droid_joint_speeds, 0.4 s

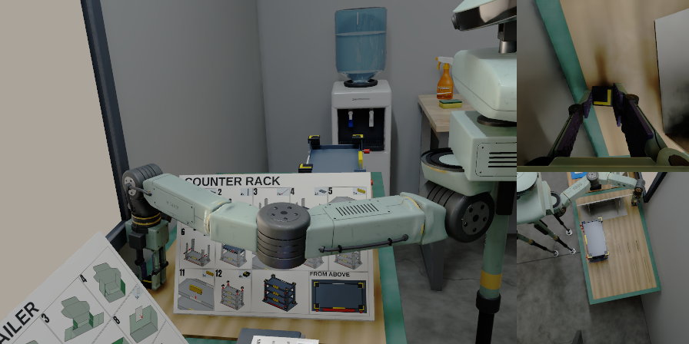R joints -34 93 84 64 92 91 74, 895 15 35, 10 -3 -99, -96 24 -11, 33. Torso joints 616. Base. Camera 413 920 627, 20 -92 -33, -98 -19 -7

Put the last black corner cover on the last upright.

[-0.07, 0.24, -0.19, -0.01, -0.20, 0.22, 0.00, 1.00, 0.000, 0.000, 0.000, 0.000]
